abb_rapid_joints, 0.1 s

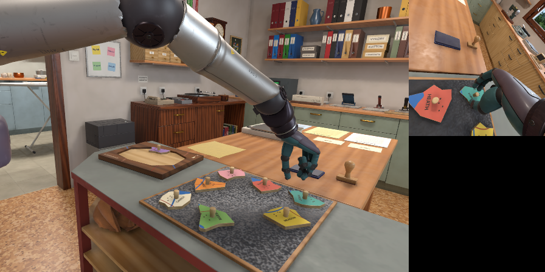R joints 55 80 52 51 -83 38 45, 668 -429 78, 0 0 -100, 74 -67 0, 28, tips 15 26 124, 24 68 125, 6 69 125, -10 40 66, -21 39 60. Torso joints 692. Camera -14 -565 330, 82 53 -24, 55 -83 5
MoveAbsJ [55.2,80.3,51.6,50.9,-83.2,37.6,44.8], vmax, fine, tool0;
g_MoveTo 27.5;
Set_thumb [14.6,25.8,124.4];
Set_index [23.5,68.2,125.3];
Set_middle [6.1,68.6,125.5];
Set_ring [-9.8,40.1,66.0];
Set_little [-21.3,39.0,59.5];
Set_torso [692.0];

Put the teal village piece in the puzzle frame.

MoveAbsJ [55.2,84.3,52.6,44.1,-80.7,36.9,37.8], vmax, fine, tool0;
g_MoveTo 27.7;
Set_thumb [14.7,25.6,124.4];
Set_ring [-9.8,40.5,65.9];
Set_little [-21.1,39.1,59.4];
